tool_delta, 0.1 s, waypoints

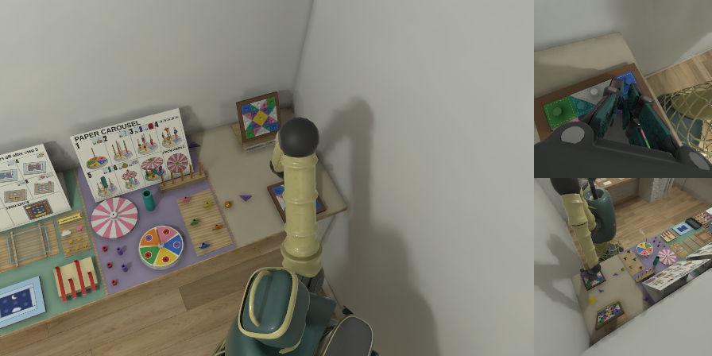R 328 1600 879, 59 79 -18, -28 -1 -96, 10. Base. Camera 2452, 8 85 51, 100 -10 0

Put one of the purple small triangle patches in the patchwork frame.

R499500503500500500515 B501500501
